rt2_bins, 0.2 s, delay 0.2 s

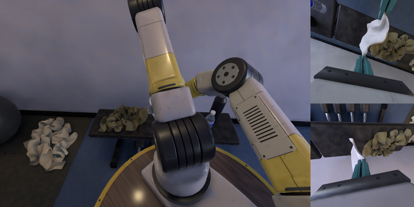R 330 537 690, 24 52 -82, -86 50 6, 3. L 453 638 762, 9 9 -99, -79 61 -2, 5. Camera -82 64 1404, 47 52 -71, 74 -67 0

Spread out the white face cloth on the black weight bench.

0 120 132 131 111 135 114 255 127 143 115 133 125 121 255
